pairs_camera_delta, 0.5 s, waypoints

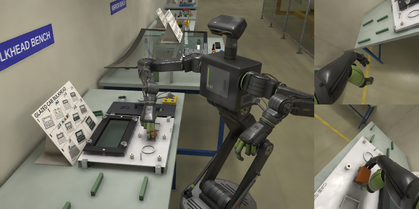R -27 141 1490, 2 90 43, -14 43 -89, 51, tips 15 13 124, 24 79 125, 6 79 126, -10 42 56, -22 42 51. L 338 189 1097, 1 90 43, 92 -18 35, 44, tips 15 -17 124, 23 -76 126, 6 -76 125, -10 -40 66, -22 -39 59. Base. Camera 846, -1 -90 -43

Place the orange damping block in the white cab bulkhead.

R: position x=-2 y=+3 z=+0 grip=-15 thumb thumb_x=+0 thumb_y=+21 thumb_z=-3 index index_x=+0 index_y=-10 index_z=-1 middle middle_x=+0 middle_y=-11 middle_z=-2 ring ring_x=+0 ring_y=+1 ring_z=-1 little little_x=+0 little_y=+0 little_z=+0 | L: position x=+0 y=+0 z=+0 grip=+1 thumb thumb_x=+0 thumb_y=+0 thumb_z=+0 middle middle_x=+0 middle_y=+0 middle_z=+0 ring ring_x=+0 ring_y=+0 ring_z=-1 little little_x=+0 little_y=+0 little_z=+0 | base forward=+0 left=+0 turn_left=+0.0
